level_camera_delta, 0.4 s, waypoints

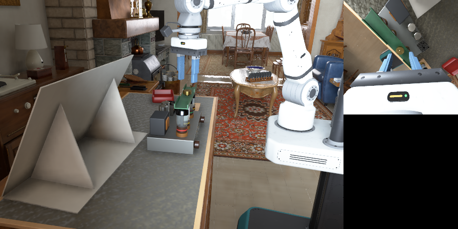R 51 197 880, 0 100 1, -69 -1 72, 46. Camera 1333, 0 34 94, 100 0 0

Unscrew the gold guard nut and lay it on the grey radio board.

R500543498500500500500
